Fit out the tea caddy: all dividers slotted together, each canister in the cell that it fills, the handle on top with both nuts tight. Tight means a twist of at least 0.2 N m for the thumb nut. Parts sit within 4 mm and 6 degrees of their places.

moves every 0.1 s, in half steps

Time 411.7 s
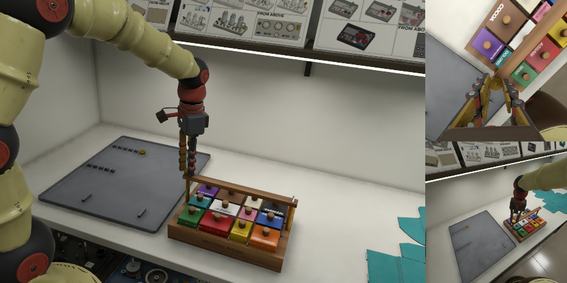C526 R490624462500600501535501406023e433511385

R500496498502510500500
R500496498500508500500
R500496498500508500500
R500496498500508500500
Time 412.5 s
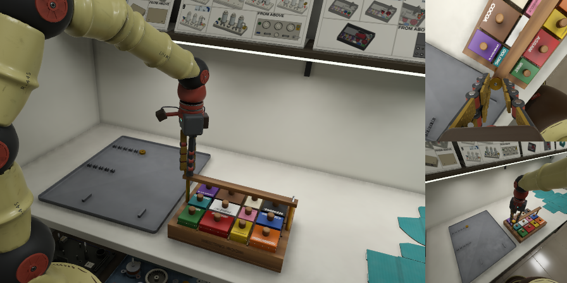C526 R490624462499600501524502403023e433511385

hold
hold
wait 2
R500496498500500500515
R500496498500500500514
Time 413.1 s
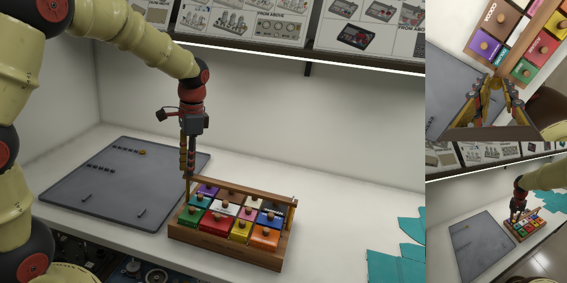C526 R490624462499600501526501404023e433511386

hold
hold
hold
hold
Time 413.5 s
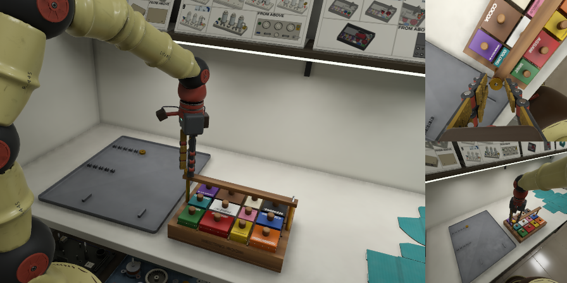C526 R490624462499600501526501404038e433511386

hold
hold
R500498496
hold
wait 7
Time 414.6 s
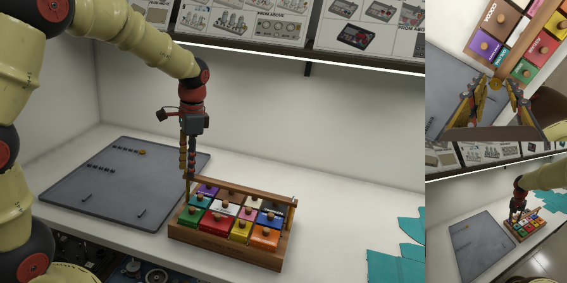C526 R490624462499600501526501404037e433511386

R498472498500500498463
R493452505500502498488
R476452535500510498500
R458478564500518500505
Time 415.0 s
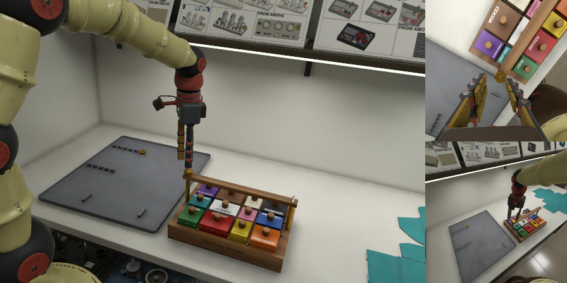C526 R487617466501600501522501402037e431510384

R450502585500524500500
R450516587500524500500
R448528581500524502500
R451536575502524502500
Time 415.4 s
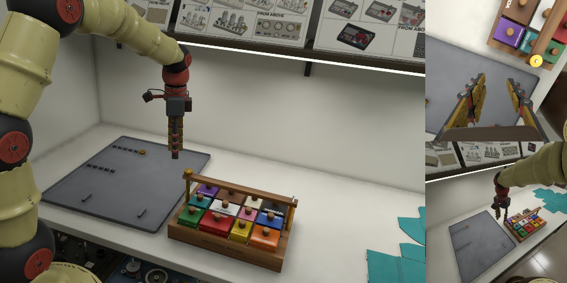C526 R477622484500600499506499400042e433512395

R453542575502522500500
R455544577502522500500
R457544580502522500500
R457544580504522500500
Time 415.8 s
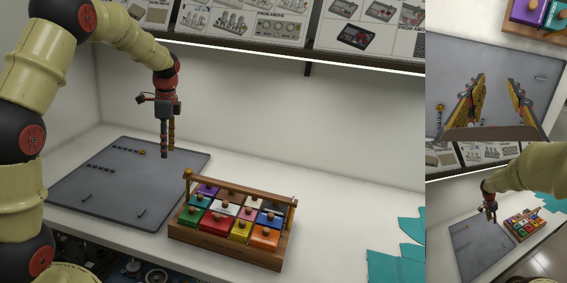C526 R468631500501600499490499400042e434518409

R457542578504522500500
R455540577504522500500
R455536579502522500500
R454532581502520500500
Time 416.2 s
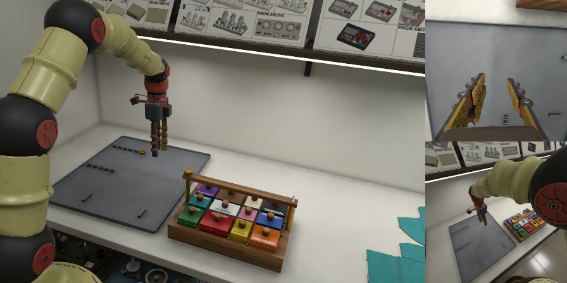C526 R458639516501600499475499403042e433525422

R454530585502520500500
R454528585504518500500
R454528583504518500500
R453528579504518500500
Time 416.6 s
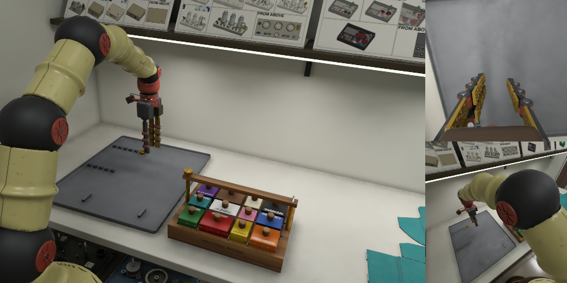C526 R449646534501600499463500407042e431534436

R452528581502518500500
R454530581502518500500
R457536578502518502500
R462542566504514502500
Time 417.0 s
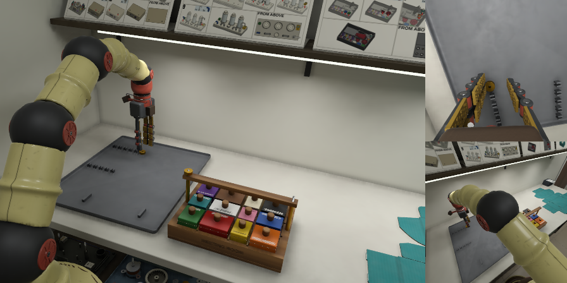C526 R440653550500600499452499413042e428547450

R477542542504508500500
R490536515
R500520500
R500506496
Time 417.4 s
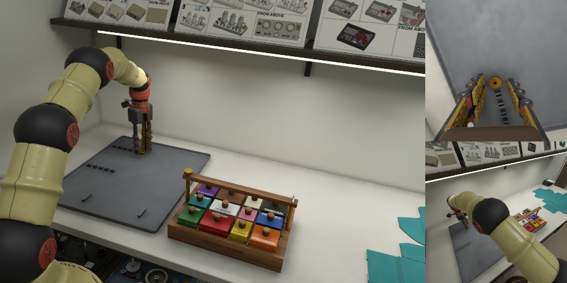C526 R438660554501600500450500414042e427554455

hold
hold
R500504500
R500510500500500500491
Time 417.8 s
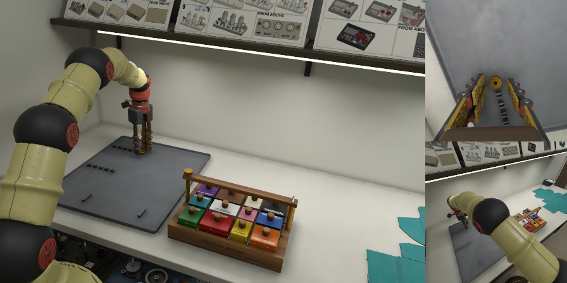C526 R438661554501600500450501414042e427554455

hold
hold
hold
hold
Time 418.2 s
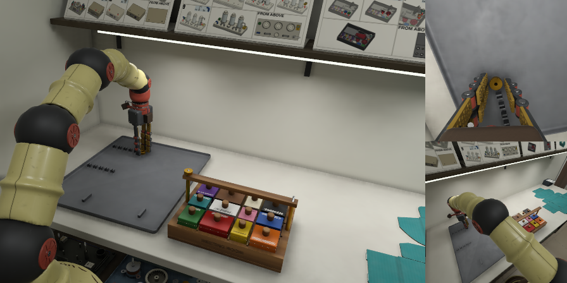C526 R438661555501600500450501414034e427555456

hold
R500498498500500500467
hold
hold
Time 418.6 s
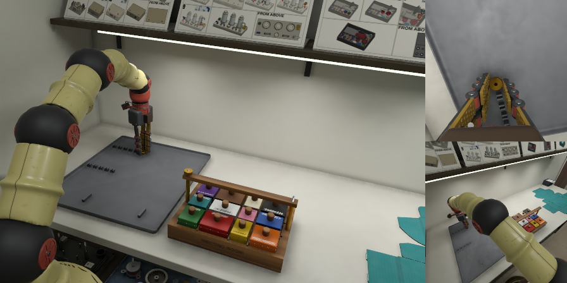C526 R438662555501600500450500414024e427555456

hold
hold
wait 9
R498492496
R498488496
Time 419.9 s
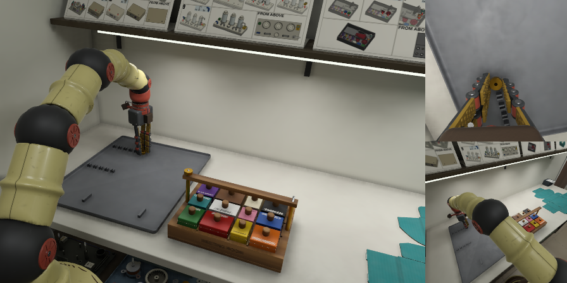C526 R438662555501600500450500414023e427555456

R500482498
R502478498
R503466494
R508454485
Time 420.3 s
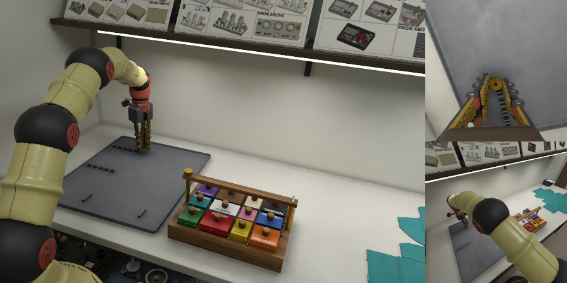C526 R438658555501600500450500414023e427553455

R528450463500498500500
R549458439
R565468427500496500500
R569470427
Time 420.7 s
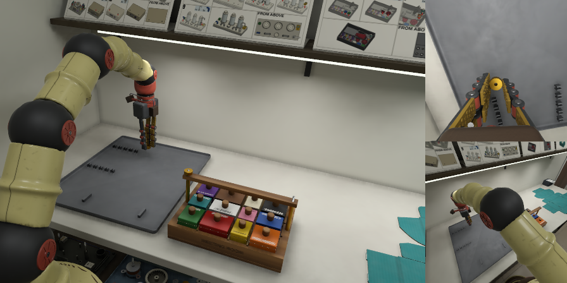C526 R446650545500600501451501413023e430544446

R568474431498496500500
R566474433
R564474431498496500500
R567472429
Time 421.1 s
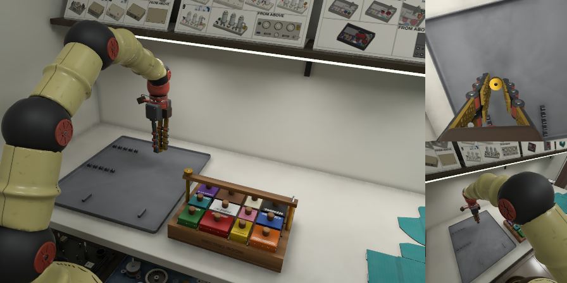C526 R460646532500600501453501412023e436536436

R569470427500496500500
R569472427498496500500
R569474429498496500500
R568474431
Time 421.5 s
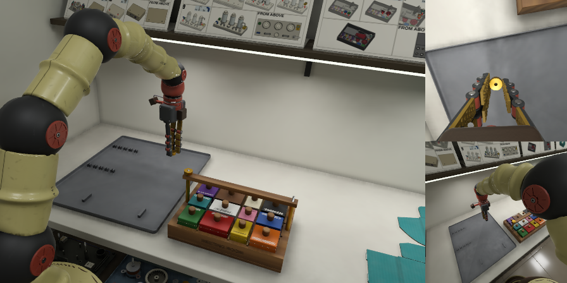C526 R473641518500600501456501410023e440529427

R568468433500496498500
R566462433498496498500
R566458435498496500500
R567460439498496500500
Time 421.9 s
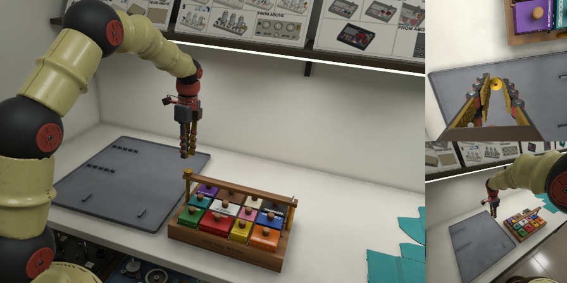C526 R487635505500600501458501409023e444524417

R569460440500496500500
R570462438500496500500
R570462436500496500500
R570462438498496498500
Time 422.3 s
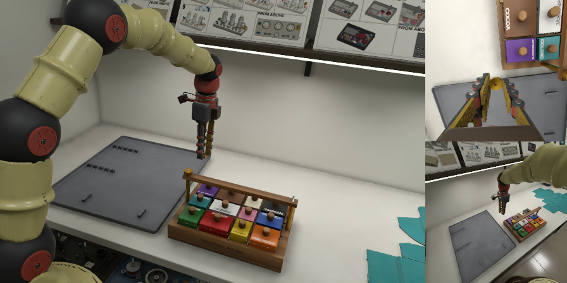C526 R501628493499600501460501408023e447521410

R567462439498496498500
R565462439498494500500
R568460437
R570458438500496500500
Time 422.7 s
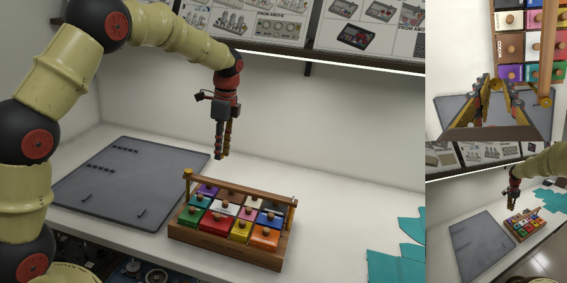C526 R514621481499600501464500407023e450519404

R568460435500496498500
R568464437500496498500
R566478433
R569490429
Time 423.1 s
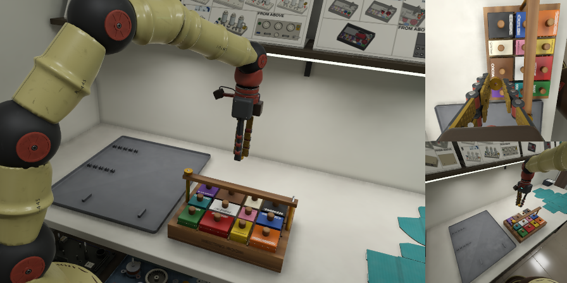C526 R528614469500600501466501406023e454518398

R567498427498500500500
R567498427
R565498427
R569496429
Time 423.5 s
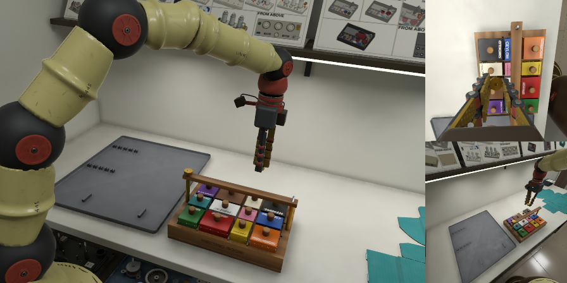C526 R542614455499600501466501406023e459519395

R571498430
R571500430
R569502429
R562502435
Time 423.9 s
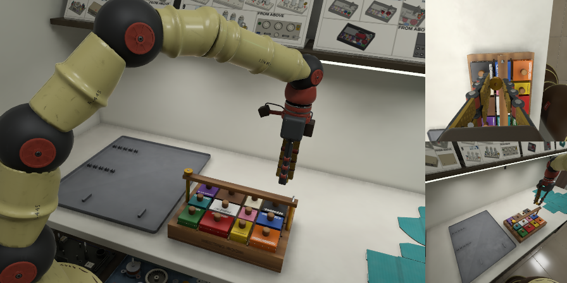C526 R556615441499600501466501406023e467521391

R540514454
R517524478
R500520496
hold
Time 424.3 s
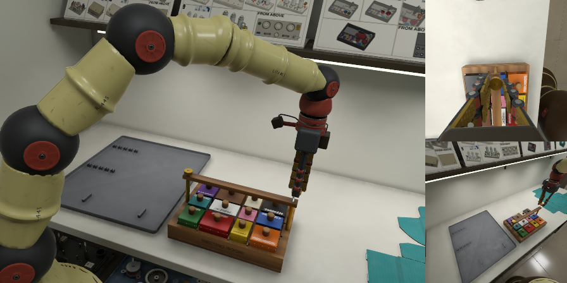C526 R562619435499600501466500406023e470523390

hold
hold
hold
hold
hold
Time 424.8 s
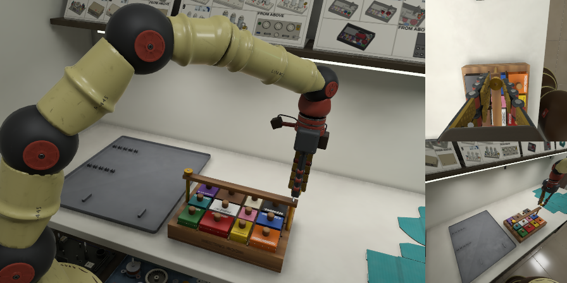C526 R562619435500600500466500406023e470523390

R496496502
hold
hold
hold
R496500502
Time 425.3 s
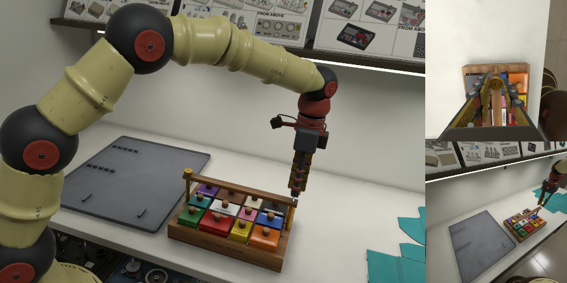C526 R562619435500600500466500406023e470523390

R494504503
R494506501
R496504500
R498502500
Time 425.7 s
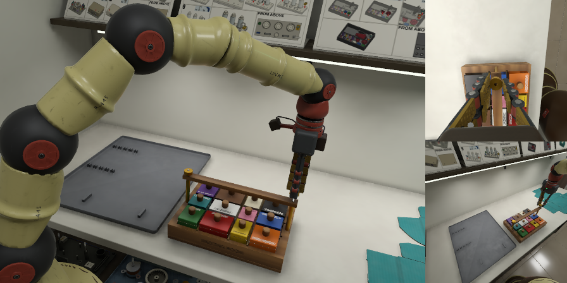C526 R561621436500600500466500406023e470523390

hold
hold
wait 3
R496498498
hold
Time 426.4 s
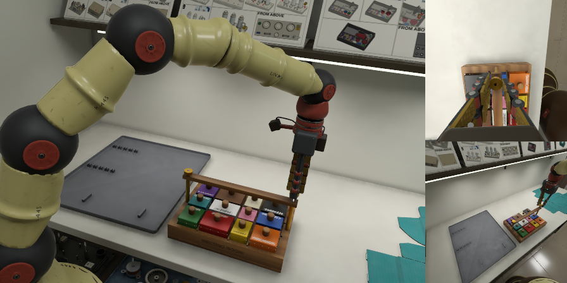C526 R561621436500600500466500406023e470523390

R498498500
R498498500
R498500500
R498502500
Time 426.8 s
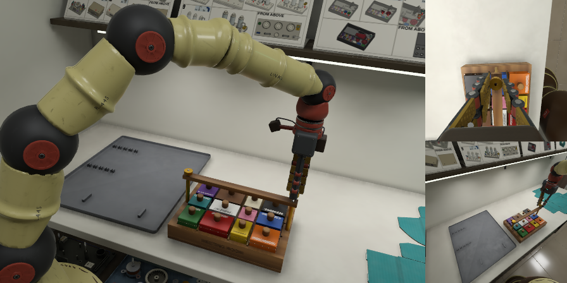C526 R561621436500600500466500406023e470523391

hold
R498502500
R498502500
R498502500
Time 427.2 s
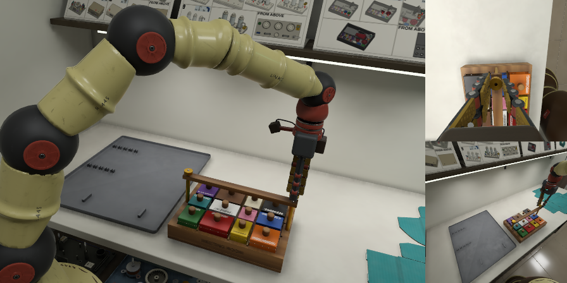C526 R561623436500600500466500406023e471523391

R498500500
R498500500
R498500500
R498500500
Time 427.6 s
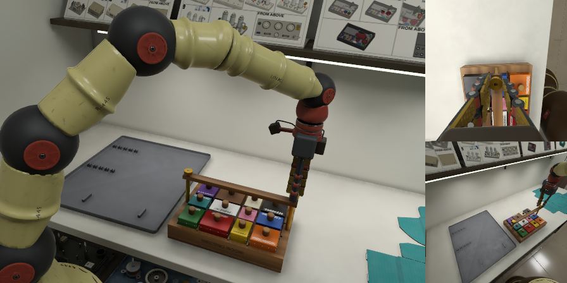C526 R561623436500600500466500406023e471524391

hold
hold
R498498500
hold
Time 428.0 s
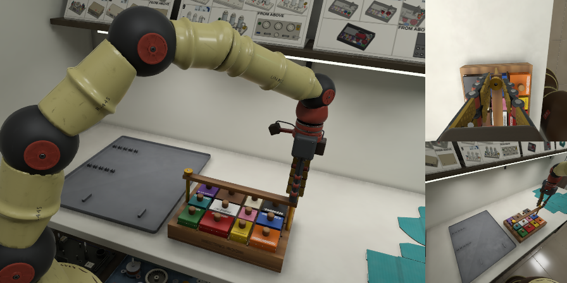C526 R561624436500600500466500406023e471524391

R498500500
hold
R498500500
hold
R498496500
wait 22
R498496500502504498500
